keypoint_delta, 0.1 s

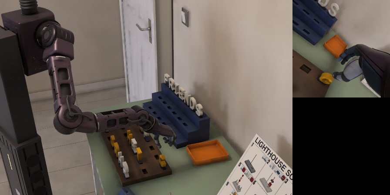R 34 937 1297, 5 100 2, 94 -6 32, 30, tips 13 18 105, 20 61 106, 5 60 105, -8 34 55, -18 33 50. Base. Camera 1063, -2 48 87, 100 4 0

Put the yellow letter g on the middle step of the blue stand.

R491523488503499501495500498t500500500i500500500m500500500l500500500 B500500500
